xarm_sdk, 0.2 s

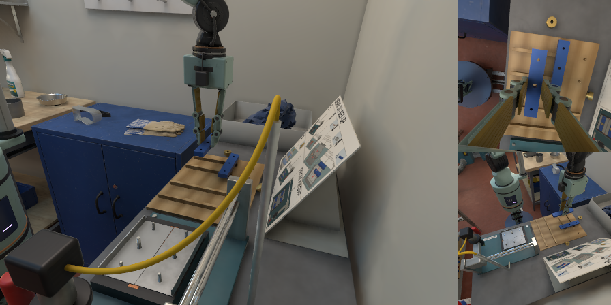R 640 341 119, 0 0 -100, 100 0 0, 29. Camera 899 -373 439, -23 87 -44, 96 28 5
arm.set_servo_cartesian([639.8, 341.0, 118.7, 179.9, 0.0, 90.0])
arm.set_gripper_position(142)

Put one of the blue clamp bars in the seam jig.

arm.set_servo_cartesian([640.2, 324.9, 118.7, 179.9, -0.1, 90.0])
arm.set_gripper_position(0)
